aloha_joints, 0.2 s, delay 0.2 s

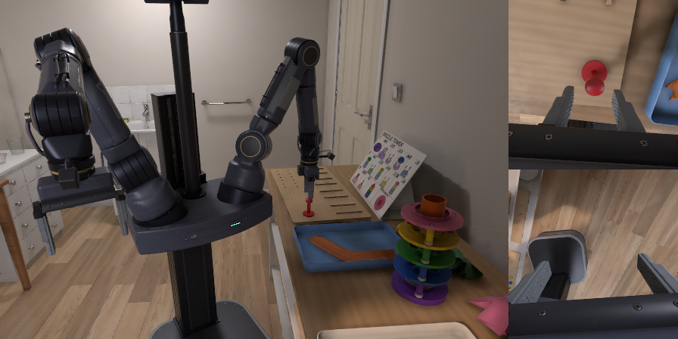R joints 3 9 -8 95 -19 73 -5, 410 -344 1098, 0 0 -100, 0 -100 0, 110. L joints 45 12 -46 137 32 16 -53, 68 440 872, 0 0 -100, 92 -40 0, 48. Torso joints 549. Base. Camera 1019 -337 1410, -82 46 -34, 50 87 -3
[0.794, 0.203, -0.809, 2.397, 0.556, 0.285, -0.921, 0.43, 0.048, 0.155, -0.134, 1.664, -0.338, 1.276, -0.089, 1.00, 0.549, 0.000, 0.000, 0.000]

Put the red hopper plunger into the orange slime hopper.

[0.860, 0.233, -0.735, 2.392, 0.627, 0.266, -0.981, 0.43, 0.047, 0.155, -0.134, 1.664, -0.338, 1.277, -0.088, 1.00, 0.549, 0.000, 0.000, 0.000]
